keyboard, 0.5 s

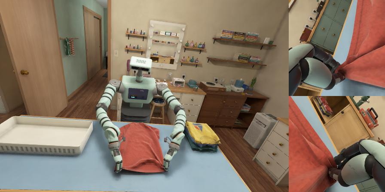R -72 688 495, 2 97 -24, 45 -22 -86, 0, tips 14 39 101, 18 49 104, 3 46 103. L 212 689 526, 3 95 -30, 58 23 78, 0, tips 13 -39 102, 17 -47 105, 4 -45 104. Base. Camera 1514, 5 41 91, 99 -11 0

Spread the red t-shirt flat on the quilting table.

R> a2 f5 s2 thumb -1 -9 5 index 0 4 2 middle 1 3 1 L> d2 f5 s2 thumb -2 9 5 index 0 -6 4 middle 0 -2 2
